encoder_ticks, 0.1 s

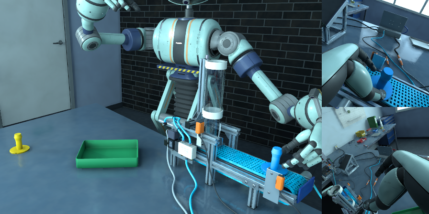R joints 89 14 -42 91 -100 79 -110, 525 92 498, -27 72 -64, 94 34 0, 40, tips 15 9 124, 15 84 125, 6 44 74, -10 40 66. L joints 7 46 39 78 79 -76 10, 496 597 128, 34 -67 -66, -89 -45 -1, 30, tips 15 -16 124, 15 -78 125, 6 -44 75, -10 -40 66. Torso joints 430. Camera 1216 749 467, -76 -58 -30, -62 79 2
3060,2208,1567,3079,911,2943,795,40,15,9,124,15,84,125,6,44,74,-10,40,66,2128,2571,2489,2940,2943,1181,2159,30,15,-16,124,15,-78,125,6,-44,75,-10,-40,66,430

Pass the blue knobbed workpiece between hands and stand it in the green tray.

3061,2208,1567,3079,911,2943,795,40,15,9,124,15,84,125,6,44,74,-10,40,67,2126,2553,2478,2953,2932,1198,2162,26,15,-19,124,15,-73,125,7,-44,74,-11,-40,66,430
